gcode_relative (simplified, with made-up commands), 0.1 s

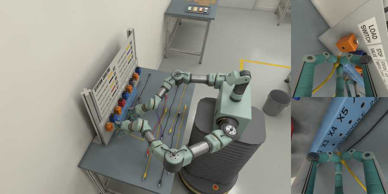R 704 78 58, 74 10 -67, -66 -9 -75, 8, tips 0 -6 129, 12 6 134, -16 6 133. L 706 292 177, 78 -11 -61, 61 -8 79, 10, tips 0 8 132, 13 -8 132, -15 -7 132. Base. Camera 265 911 1299, 23 -62 -75, -95 -31 -3

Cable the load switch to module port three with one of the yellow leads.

T1 G91 G1 X2.5 Y-1.2 Z0.0 A0.1 B0.7 C-0.2 S0.0
T2 G91 G1 X2.3 Y1.0 Z-0.2 A0.0 B-0.9 C-0.5 S0.0
